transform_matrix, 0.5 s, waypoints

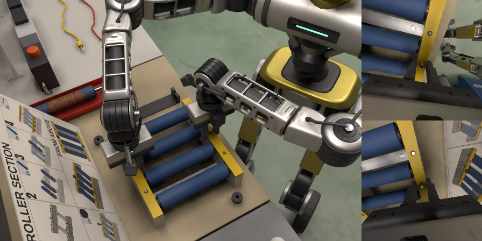R 520 -241 76, 0 0 -100, 87 -49 0, 24. L 328 -135 76, 0 0 -100, -87 49 0, 24. Camera 803 134 842, -48 -37 -79, -55 83 -5
right matrix: 0.488 0.873 0.002 0.520 0.873 -0.488 -0.003 -0.241 -0.002 0.004 -1.000 0.076; gripper: 0.024
left matrix: -0.486 -0.874 0.000 0.328 -0.874 0.486 0.002 -0.135 -0.002 0.001 -1.000 0.076; gripper: 0.024

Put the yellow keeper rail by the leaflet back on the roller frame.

right matrix: 0.488 0.873 0.001 0.520 0.873 -0.488 -0.002 -0.241 -0.001 0.002 -1.000 0.075; gripper: 0.038
left matrix: -0.476 -0.879 0.004 0.328 -0.879 0.476 -0.003 -0.135 0.001 -0.005 -1.000 0.076; gripper: 0.039
